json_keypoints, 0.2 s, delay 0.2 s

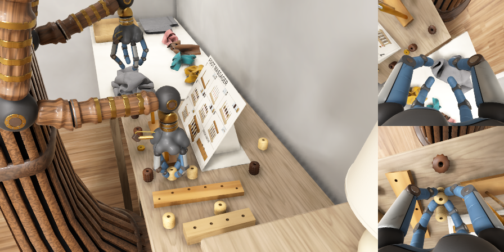R 352 -141 40, 0 0 -100, 84 54 0, 31, tips 0 -25 178, 26 0 178, 0 26 179, -26 0 179. L 307 406 214, 0 0 -100, -98 -21 0, 59, tips 0 39 179, 39 0 179, 0 -39 179, -39 0 179. Base. Camera 176 -1028 836, 22 80 -56, 96 -27 -2
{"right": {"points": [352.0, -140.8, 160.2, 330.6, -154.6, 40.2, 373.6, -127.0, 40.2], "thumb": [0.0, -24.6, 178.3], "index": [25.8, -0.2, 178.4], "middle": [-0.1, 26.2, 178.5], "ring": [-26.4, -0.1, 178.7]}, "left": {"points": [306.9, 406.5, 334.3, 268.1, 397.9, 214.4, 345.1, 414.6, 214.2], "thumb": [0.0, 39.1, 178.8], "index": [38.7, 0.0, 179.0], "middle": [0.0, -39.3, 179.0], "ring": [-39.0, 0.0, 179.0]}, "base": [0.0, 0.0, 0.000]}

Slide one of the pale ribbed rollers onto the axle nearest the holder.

{"right": {"points": [352.0, -140.9, 172.2, 336.9, -150.7, 52.2, 367.4, -131.1, 52.2], "thumb": [0.0, -16.5, 174.7], "index": [13.1, 0.0, 172.7], "middle": [0.1, 13.3, 172.8], "ring": [-15.4, -0.1, 173.6]}, "left": {"points": [306.8, 406.5, 334.4, 268.0, 397.8, 214.5, 345.2, 414.6, 214.3], "thumb": [0.0, 39.0, 179.5], "index": [38.8, 0.0, 179.3], "middle": [0.0, -38.9, 178.3], "ring": [-38.7, 0.0, 178.3]}, "base": [-0.1, 0.0, 0.000]}
